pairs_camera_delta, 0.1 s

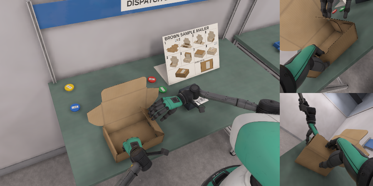R 92 123 1045, -62 70 34, -63 -19 -75, 67, tips 15 10 127, 21 90 127, 4 95 126, -13 97 122, -27 96 107. L -22 273 992, -9 59 80, 25 79 -56, 0, tips 16 -41 123, 20 -54 126, 5 -51 124, -13 -48 122, -27 -48 109. Base. Camera 1834, 7 -67 -74

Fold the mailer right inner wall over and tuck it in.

R: position x=-13 y=+7 z=+2 rotation rx=-0.5 ry=-1.1 rz=+0.9 grip=-6 thumb thumb_x=+0 thumb_y=+5 thumb_z=-1 index index_x=+0 index_y=-4 index_z=+0 middle middle_x=+0 middle_y=-2 middle_z=+0 ring ring_x=+0 ring_y=-4 ring_z=+0 little little_x=+0 little_y=-1 little_z=+1 | L: position x=+0 y=+5 z=+5 rotation rx=-0.6 ry=+0.2 rz=-0.1 thumb thumb_x=-1 thumb_y=-31 thumb_z=-17 index index_x=-1 index_y=+25 index_z=-13 middle middle_x=+0 middle_y=+6 middle_z=-3 ring ring_x=+1 ring_y=+2 ring_z=-1 little little_x=+0 little_y=-1 little_z=+0
